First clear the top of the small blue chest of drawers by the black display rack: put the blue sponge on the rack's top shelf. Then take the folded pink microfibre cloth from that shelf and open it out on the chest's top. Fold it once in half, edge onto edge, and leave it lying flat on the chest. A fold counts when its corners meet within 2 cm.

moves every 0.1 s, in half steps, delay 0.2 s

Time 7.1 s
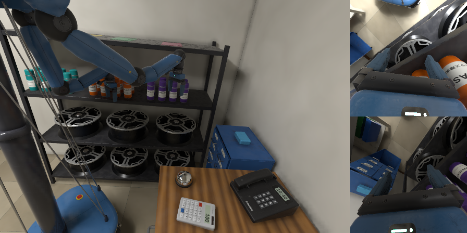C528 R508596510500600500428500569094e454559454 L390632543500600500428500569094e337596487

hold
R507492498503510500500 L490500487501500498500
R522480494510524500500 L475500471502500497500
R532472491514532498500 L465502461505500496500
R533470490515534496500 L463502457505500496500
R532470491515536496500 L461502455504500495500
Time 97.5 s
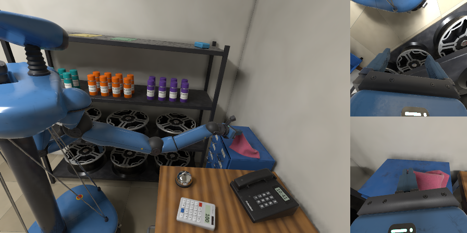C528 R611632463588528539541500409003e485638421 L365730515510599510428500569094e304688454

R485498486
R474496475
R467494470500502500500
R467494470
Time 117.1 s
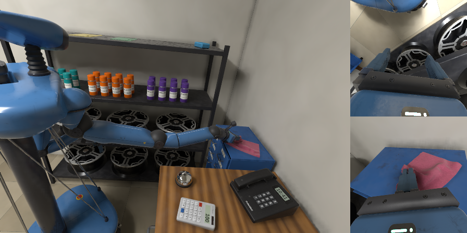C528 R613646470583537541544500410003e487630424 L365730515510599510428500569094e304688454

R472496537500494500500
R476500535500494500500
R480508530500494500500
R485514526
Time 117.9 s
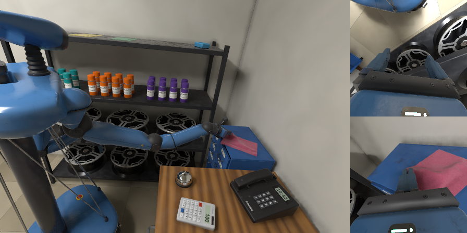C528 R604647483580537547551500414003e482639429 L365730515510599510428500569094e304688454

hold
hold
R498500499
hold
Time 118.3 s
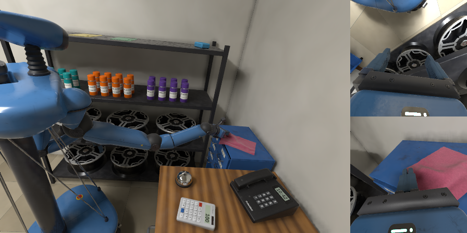C528 R602650487579537548552500415003e481640430 L365730515510599510428500569094e304688454

hold
R500484500
R501470498
R502464497
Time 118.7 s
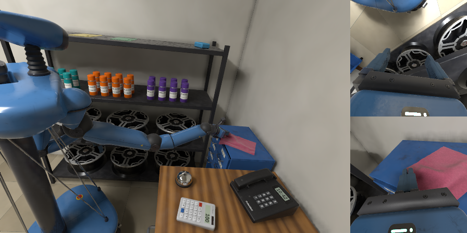C528 R602650487579537548552500415003e481640430 L365730515510599510428500569094e304688454

R502466497
R501480498
hold
hold
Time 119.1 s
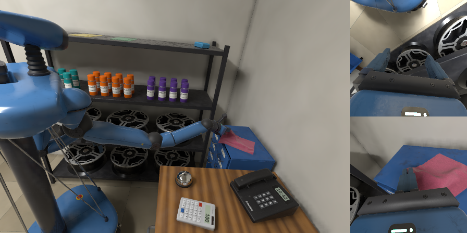C528 R602643486579537549552500415003e482637430 L365730515510599510428500569094e304688454

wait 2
R499514502
R499528502499500502500
R500532500
R501526496499500502500
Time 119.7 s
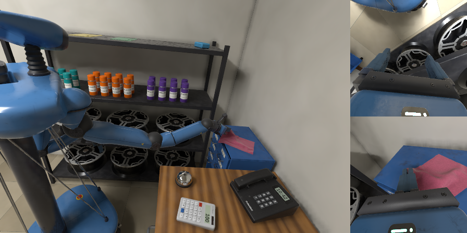C528 R602644486579537548552500415003e482637430 L365730515510599510428500569094e304688454

R503522492
R504516488
R504512488500502500500
R506510489
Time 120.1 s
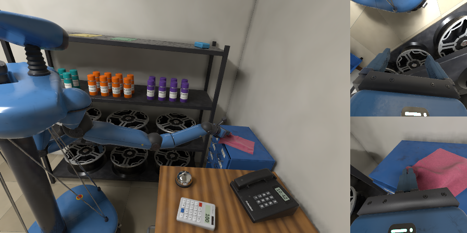C528 R603650486579538548552500415003e482638430 L365730515510599510428500569094e304688454

R504508491500502500500
R503506492
hold
R501504498
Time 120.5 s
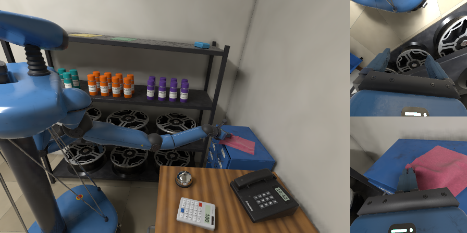C528 R604652483580538547551500414003e482639429 L365730515510599510428500569094e304688454

hold
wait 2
R498502503500500500510
R495502506500500500517
R496504509499498502500
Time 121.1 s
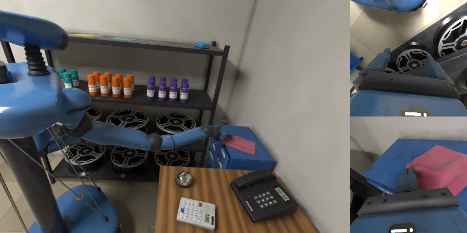C528 R604652483580538547551500414003e482639429 L365730515510599510428500569094e304688454

R494502511499498502525
R494502511
R496502509500498500518
R494500508
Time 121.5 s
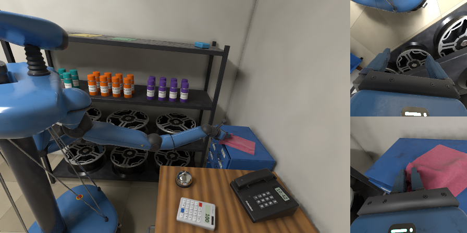C528 R603653485579538547551500414025e482639429 L365730515510599510428500569094e304688454

R494500508500498500508
R496500509
R497500508
R497500508
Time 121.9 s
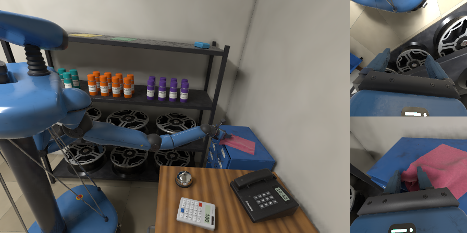C528 R602653487579538548552500415044e481640430 L365730515510599510428500569094e304688454

R496500505
R498500503
hold
hold
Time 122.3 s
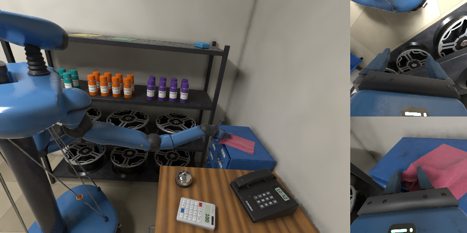C528 R601653488579538548552500415044e481640431 L365730515510599510428500569094e304688454

hold
R498484496500500500506
R496466492499500502520
R492456484
R487452480499502502536
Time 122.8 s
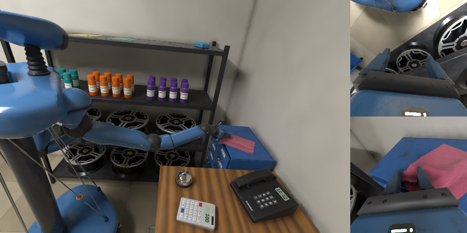C528 R601652487579538549553500415044e481640431 L365730515510599510428500569094e304688454

R484452475499502504500
R484454475499502504500
R489472484
R496490495499500502500
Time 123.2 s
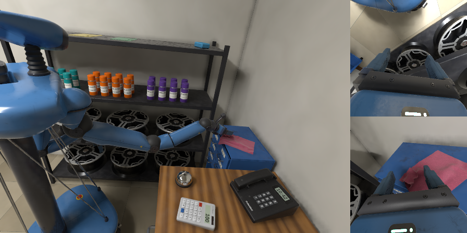C528 R598642483578540547552500414080e481642429 L365730515510599510428500569094e304688454

hold
hold
R511520476500506497483
R521538453501510496470
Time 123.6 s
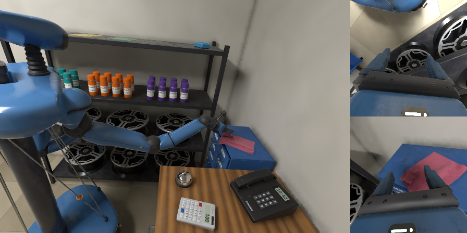C528 R597638481578542547551500414080e481642429 L365730515510599510428500569094e304688454

R523546447502512497500
R518544453502510497500
R510540470501506498500
R503532490
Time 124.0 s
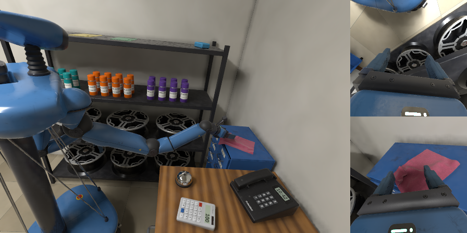C528 R600645473581540542546500411071e480646425 L365730515510599510428500569094e304688454

R501516498
R500506500
hold
hold
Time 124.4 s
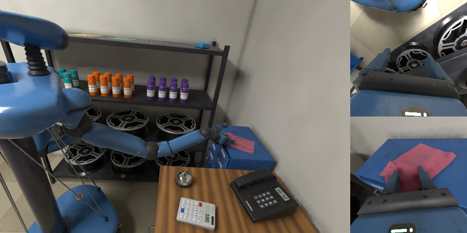C528 R602652470583539540544500410050e479648424 L365730515510599510428500569094e304688454

hold
R500500500
R500504500
R500508500
R500510503500498500500
R504504508500494500500
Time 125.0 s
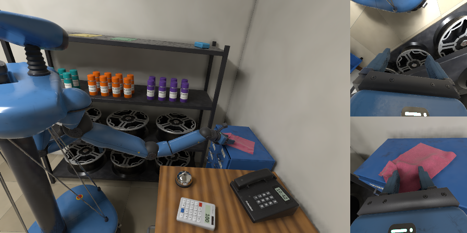C528 R602652470583539540544500410050e479648424 L365730515510599510428500569094e304688454

R506502509500490500500
R507502510500488500500
R507502510499488502500
R506502512499488502500
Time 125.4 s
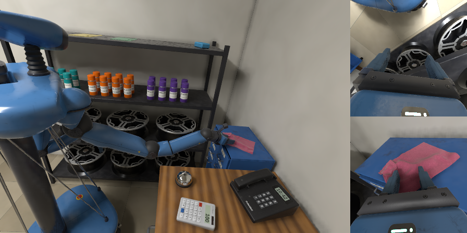C528 R603653471581539545548500412050e480647423 L365730515510599510428500569094e304688454

R506502512500488500500
R506502512500490500500
R504502511500490500500
R506502512500488500500
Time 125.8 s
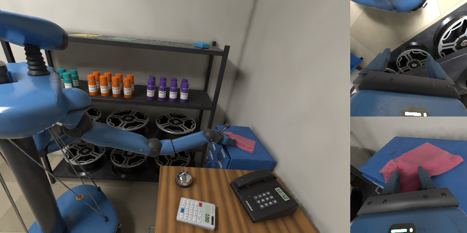C528 R604653474577539551556500417050e483642423 L365730515510599510428500569094e304688454

R507502510500488500500
R507502510499488502500
R506502512500490503500
R504502508500492500500
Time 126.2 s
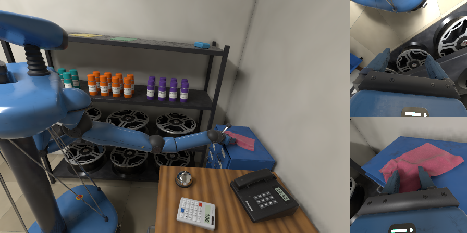C528 R605653476572539558563500422050e485636422 L365730515510599510428500569094e304688454

R502502504
hold
hold
R498490499
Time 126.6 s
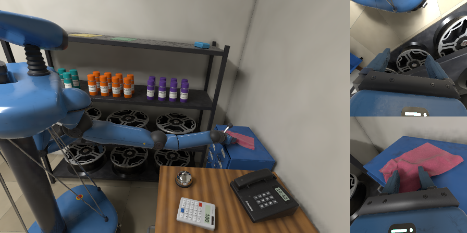C528 R606653477569539561566500425050e488629422 L365730515510599510428500569094e304688454

R496478499499502502516
R488470496500510500500
R478466493500518500534
R472466491500524500500
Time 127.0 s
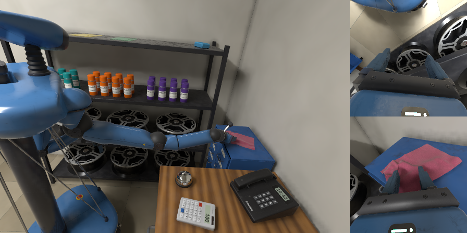C528 R605650477570539560565500424053e487631422 L365730515509599510428500569094e304688454

R474466491500524500500
R482478494500516500500
hold
hold
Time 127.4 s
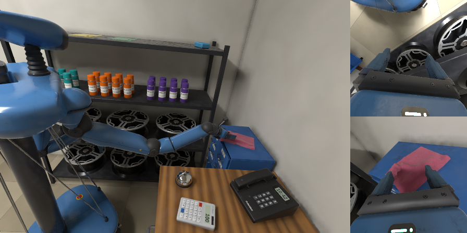C528 R599643475579539547551500414084e481645425 L365730515510599510428500569094e304688454

hold
hold
R500498500
R503500510500500500467
R506504525500502500500
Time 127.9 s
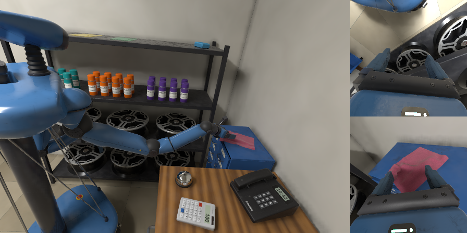C528 R600643475579539547551500414084e480645425 L365730515510599510428500569094e304688454

R508506539500502500460
R510508540500502500460
R509510532501502498460
R507516520500502500460
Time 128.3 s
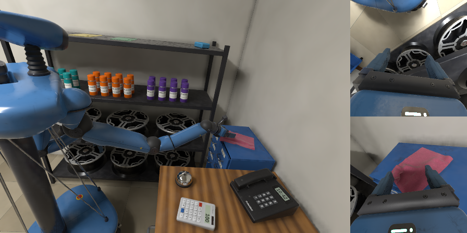C528 R601644480579540546550500414084e481642428 L365730515510599510428500569094e304688454

R508518513500500500460
R506518512500500500462
R503522510
R501520506
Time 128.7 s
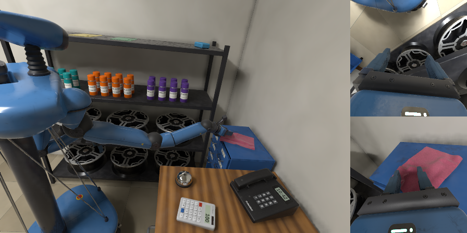C528 R603647485580539546550500413044e482637431 L365730515510599510428500569094e304688454

R502516501
hold
hold
hold
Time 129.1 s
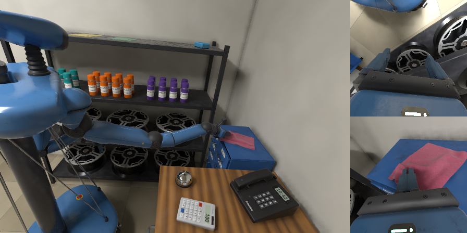C528 R603652487580539545549500413004e482637431 L365730515510599510428500569094e304688454

hold
R500500500
R500504500
R500506500
R498506499
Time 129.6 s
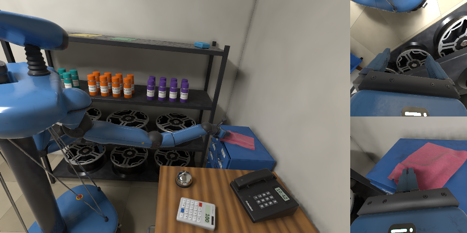C528 R604652487580539545549500413004e482636431 L365730515510599510428500569094e304688454

R498504499
R500504500
R500506500
hold
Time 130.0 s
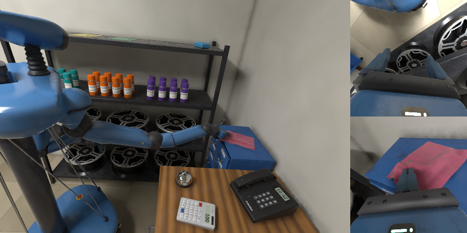C528 R604653487580539545549500413004e482637431 L365730515510599510428500569094e304688454

R500508500
R500510500
R500500500500500500500
hold
hold
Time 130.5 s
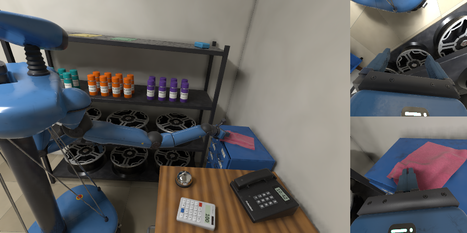C528 R603653487580538546549500413004e482637431 L365730515510599510428500569094e304688454

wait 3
R500502500
hold
R497504500
R496506499500498503500
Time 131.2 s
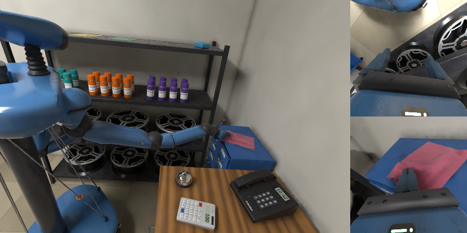C528 R604653487580538546549500413004e482637431 L365730515510599510428500569094e304688454

R492506497500494503500
R490506493500492500500
R490506493500492500500
R490506493499492502500
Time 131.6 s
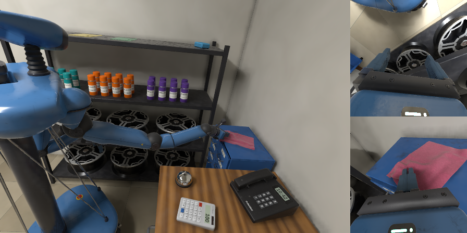C528 R602653486579538548552500415004e481640430 L365730515510599510428500569094e304688454

R490506493499492502500
R490506493499492502500
R490506493499492502500
R490506493499492502500
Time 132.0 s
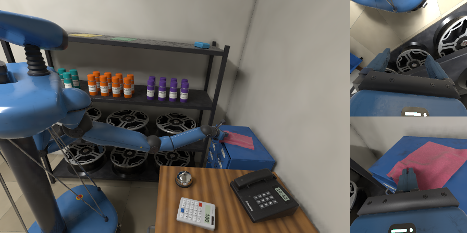C528 R600653485576538552557500418004e481642428 L365730515510599510428500569094e304688454

R490506493502492501500
R490504493502492501500
R490504493499492502500
R490504493499492502500
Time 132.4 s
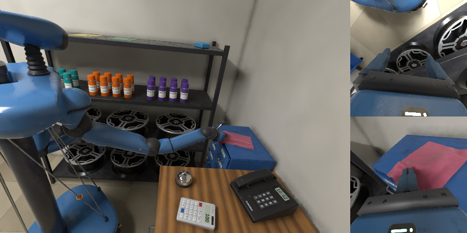C528 R598653484573538557561500421004e480644426 L365730515510599510428500569094e304688454

hold
hold
hold
R500492500
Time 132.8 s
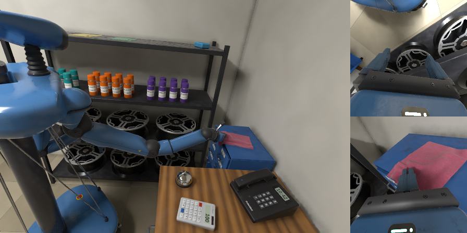C528 R597653483571538560564500424004e480646424 L365730515510599510428500569094e304688454

R502480497
R506474485500508500500
R509478472500516500500
R513486460500524500500
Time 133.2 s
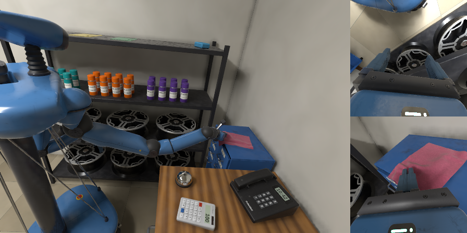C528 R597651482571539559564501423004e481645424 L365730515509599510428500569094e304688454

R516492452500528500500
R514498455500524500500
R511504463500518500500
R506514475500512500500
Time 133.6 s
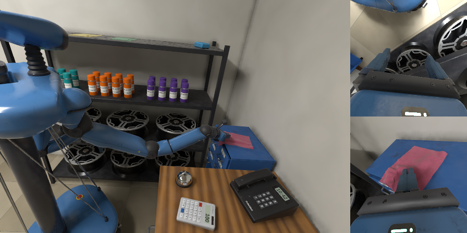C528 R600648472581539544548501412004e479648424 L365730515510599510428500569094e304688454

R502520484
R500514493
hold
hold
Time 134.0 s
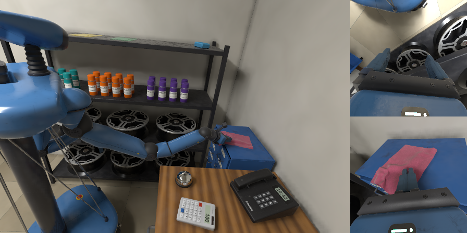C528 R601651468583539540543501410004e478650423 L365730515510599510428500569094e304688454

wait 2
R500500500
R500504500
R500508500
R498512499
R500510500
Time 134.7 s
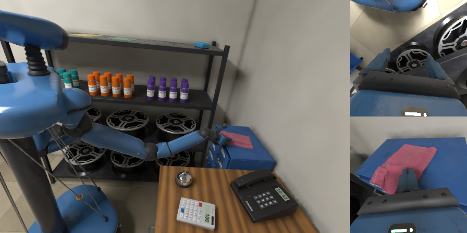C528 R601652468583539540543501410004e478650423 L365730515510599510428500569094e304688454

R506506502
R510506503
R510506503
R512506504499498502500
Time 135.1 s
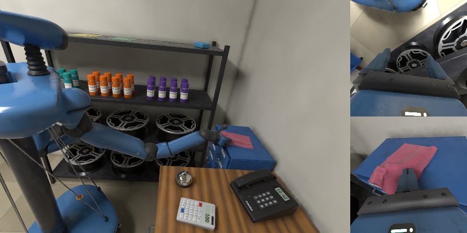C528 R602653468583538540543501410004e479649423 L365730515510599510428500569094e304688454

R512506504
R512506504
R509506504
R511506506
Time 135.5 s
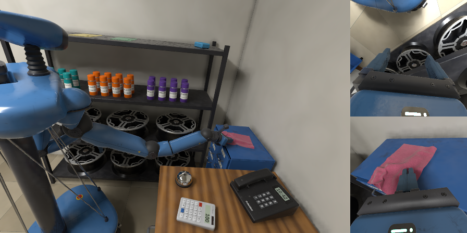C528 R604653469583539541544501410004e480646423 L365730515510599510428500569094e304688454

R512506504
R512506504
R512506504
R511506506
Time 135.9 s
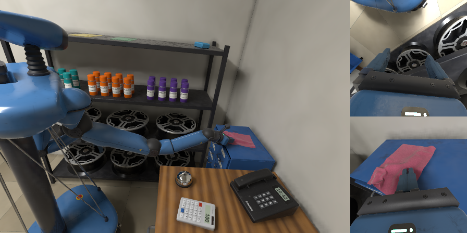C528 R606653470583539541544500410004e482643424 L365730515510599510428500569094e304688454

R511506506
R511506506
R512506504499498502500
R512506504
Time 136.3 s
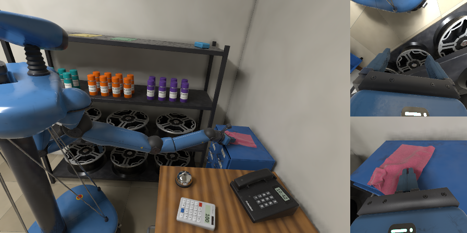C528 R609653471583539541544501410004e484638424 L365730515510599510428500569094e304688454

R512506504
R511506506
R509506504
R511506506
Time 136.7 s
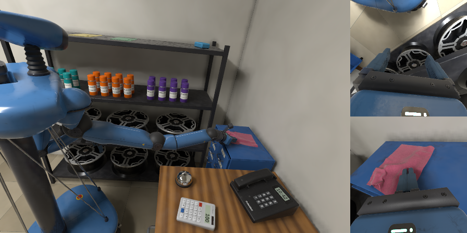C528 R611653472582539541545500411004e486633425 L365730515510599510428500569094e304688454

R512506504
R508506503
R504506501
hold
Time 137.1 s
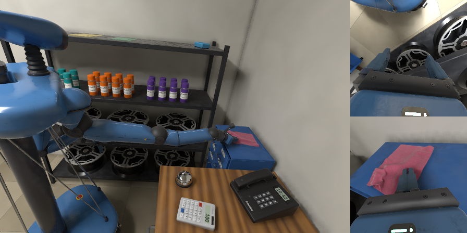C528 R613653473582539541545500411004e489622426 L365730515510599510428500569094e304688454

hold
R497492500500498500500
R493478502500498500506
R487470508499498502500
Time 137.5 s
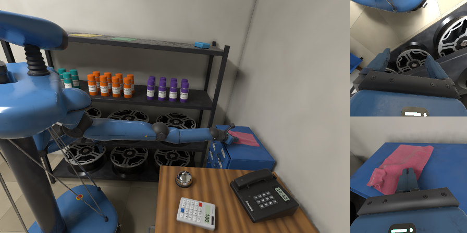C528 R613652473582539542545500411004e489622426 L365730515510599510428500569094e304688454

R480466517499496502518
R467468533499492502500
R459470547499490502529
R460478553498492503500
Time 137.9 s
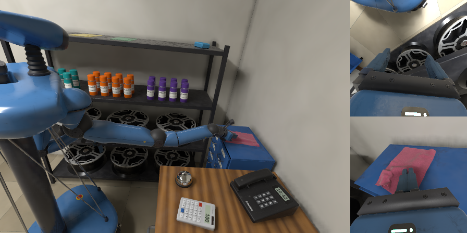C528 R609646477580540544548500412018e486631427 L365730515510599510428500569094e304688454

R464484551498492503506
R468492549498492503500
R472498544500494503506
R475502544500494503500
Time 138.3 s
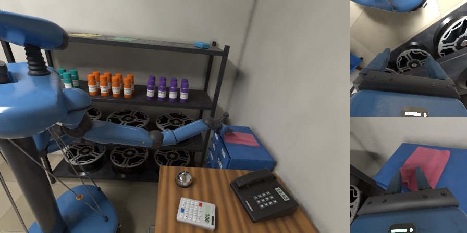C528 R601642488576543548554500416038e483634431 L365730515510599510428500569094e304688454

R477504540498494503500
R486502525
hold
hold
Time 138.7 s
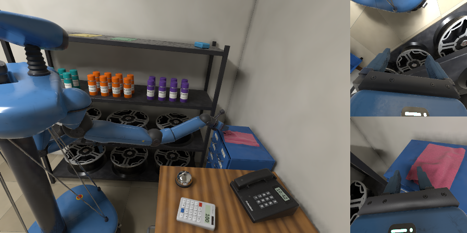C528 R597643496574544551556500417044e482635434 L365730515510599510428500569094e304688454

hold
R506506489498502503493
R513512480494506508486
R515512476494508511500
